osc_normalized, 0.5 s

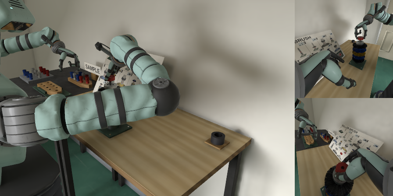R 489 10 234, -28 46 -84, 86 51 0, 20, tips 13 16 104, 13 60 105, 5 38 53. L 443 251 221, -36 -53 -77, -83 55 0, 41, tips 12 -2 104, 12 -76 106, 5 -37 62. Base. Camera -31 -766 537, 63 67 -39, 73 -68 0

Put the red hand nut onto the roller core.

[0.005, -0.002, -0.043, 0.000, 0.000, 0.000, 0.87, 0.000, 0.000, 0.000, 0.000, 0.000, 0.000, 0.000, 0.000, 0.000, 0.000, 0.000, 0.000, 0.000, 0.000, 0.000, -0.03, 0.000, 0.000, 0.000, 0.000, 0.000, 0.000, 0.000, 0.000, 0.000, 0.000, 0.000, 0.000]
